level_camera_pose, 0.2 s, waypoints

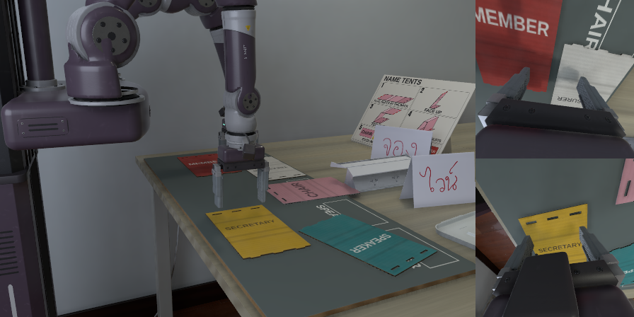R 7 345 904, 0 100 0, 94 1 35, 94. L 3 357 1302, 0 100 0, 92 0 39, 94. Base. Camera 400, 0 27 96, 100 0 0
R502586476500600500594501535094 L501589576500600500592500539094 B500500500

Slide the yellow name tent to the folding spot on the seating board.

R502590477500600500593500538094 L501590576500600500592500539094
